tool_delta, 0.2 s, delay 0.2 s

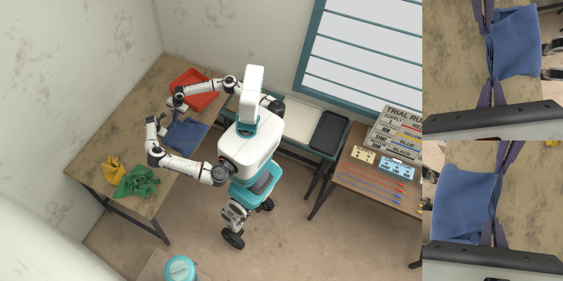R -306 1685 1186, -23 97 -7, -87 -18 46, 6. L -377 1687 1053, 5 98 21, 88 5 -47, 6. Base. Camera 2596, -4 85 52, 100 4 0

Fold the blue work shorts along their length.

R492505546498501500494 L490489545504500500501 B500500500
